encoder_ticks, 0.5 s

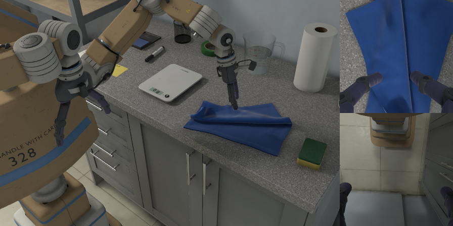R joints 157 -20 -134 55 58 97 -163, 279 54 1167, 0 0 -100, 0 100 0, 126, tips 0 -74 146, 0 74 147. L joints -17 135 7 91 -58 31 -123, 409 545 997, 22 9 -97, 49 -87 3, 40, tips 0 29 146, 0 -28 147. Torso joints 411. Camera 885 -277 1726, -53 56 -64, 75 65 -6
3835,1820,522,2669,2711,3147,193,126,0,-74,146,0,74,147,1860,3585,2132,3084,1390,2406,645,40,0,29,146,0,-28,147,411

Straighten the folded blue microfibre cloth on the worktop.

3835,1821,522,2671,2711,3147,194,126,0,-74,146,0,74,147,1656,3601,2117,2771,1591,2489,433,40,0,28,146,0,-28,147,411
